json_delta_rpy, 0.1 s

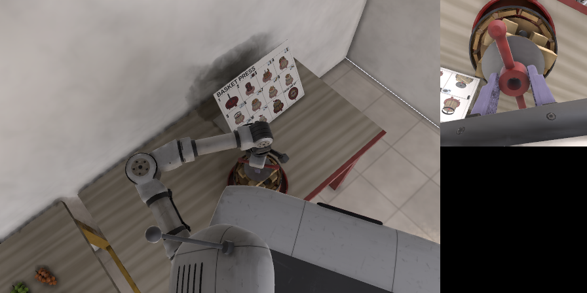R 231 -447 998, -1 0 -100, -7 100 0, 40. Base. Camera 112 28 2147, 22 -39 -90, -94 -35 -8

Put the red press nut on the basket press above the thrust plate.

{"arm": {"position": {"x": -0.4, "y": -0.3, "z": 0.8}, "rotation": {"roll": -0.5, "pitch": 0.2, "yaw": -11.9}, "grip": 0.27}}
